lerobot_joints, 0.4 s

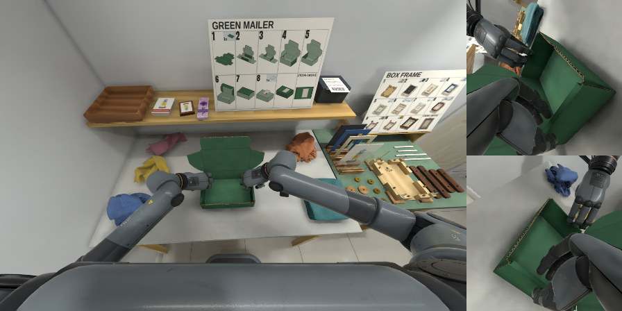R joints 21 53 -55 123 53 -56 -30, 424 -86 86, 16 -12 -98, 3 99 -12, 20, tips 17 29 123, 25 65 124, 6 66 124, -14 66 121. L joints -11 39 -30 125 38 -49 -59, 444 139 81, 49 6 -87, -10 99 1, 23, tips 17 -27 124, 25 -66 125, 6 -67 124, -14 -67 121. Torso joints 768. Base. Head 0 53. Camera 124 0 714, 60 0 -80, 0 -100 0
{"right_j1.pos": 20.8, "right_j2.pos": 53.0, "right_j3.pos": -54.5, "right_j4.pos": 122.5, "right_j5.pos": 52.7, "right_j6.pos": -55.7, "right_j7.pos": -30.4, "right_grip.pos": 21, "right_thumb_x.pos": 16.8, "right_thumb_y.pos": 28.8, "right_thumb_z.pos": 123.0, "right_index_x.pos": 25.1, "right_index_y.pos": 64.6, "right_index_z.pos": 124.1, "right_middle_x.pos": 5.6, "right_middle_y.pos": 66.2, "right_middle_z.pos": 124.2, "right_ring_x.pos": -14.3, "right_ring_y.pos": 66.3, "right_ring_z.pos": 121.3, "left_j1.pos": -10.6, "left_j2.pos": 39.0, "left_j3.pos": -29.6, "left_j4.pos": 124.9, "left_j5.pos": 37.5, "left_j6.pos": -48.7, "left_j7.pos": -58.6, "left_grip.pos": 24, "left_thumb_x.pos": 16.9, "left_thumb_y.pos": -26.9, "left_thumb_z.pos": 123.6, "left_index_x.pos": 25.3, "left_index_y.pos": -66.3, "left_index_z.pos": 124.8, "left_middle_x.pos": 5.6, "left_middle_y.pos": -66.6, "left_middle_z.pos": 124.4, "left_ring_x.pos": -14.3, "left_ring_y.pos": -66.7, "left_ring_z.pos": 120.7, "t1.pos": 767.8, "forward.pos": 0.0, "left.pos": 0.0, "turn_left.pos": 0.0, "pan.pos": 0.0, "tilt.pos": 53.0}

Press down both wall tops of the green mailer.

{"right_j1.pos": 21.4, "right_j2.pos": 51.6, "right_j3.pos": -52.5, "right_j4.pos": 122.4, "right_j5.pos": 50.4, "right_j6.pos": -58.7, "right_j7.pos": -21.5, "right_grip.pos": 16, "right_thumb_x.pos": 17.6, "right_thumb_y.pos": 34.4, "right_thumb_z.pos": 121.9, "right_index_x.pos": 25.1, "right_index_y.pos": 60.7, "right_index_z.pos": 123.9, "right_middle_x.pos": 5.6, "right_middle_y.pos": 64.0, "right_middle_z.pos": 123.7, "right_ring_x.pos": -14.2, "right_ring_y.pos": 61.3, "right_ring_z.pos": 121.3, "left_j1.pos": -5.6, "left_j2.pos": 35.0, "left_j3.pos": -28.2, "left_j4.pos": 126.1, "left_j5.pos": 35.6, "left_j6.pos": -65.5, "left_j7.pos": -43.3, "left_grip.pos": 16, "left_thumb_x.pos": 16.9, "left_thumb_y.pos": -31.9, "left_thumb_z.pos": 122.5, "left_index_x.pos": 25.1, "left_index_y.pos": -63.4, "left_index_z.pos": 123.9, "left_middle_x.pos": 5.6, "left_middle_y.pos": -64.8, "left_middle_z.pos": 124.4, "left_ring_x.pos": -14.3, "left_ring_y.pos": -63.2, "left_ring_z.pos": 120.7, "t1.pos": 768.4, "forward.pos": 0.0, "left.pos": 0.0, "turn_left.pos": 0.0, "pan.pos": 0.0, "tilt.pos": 53.0}
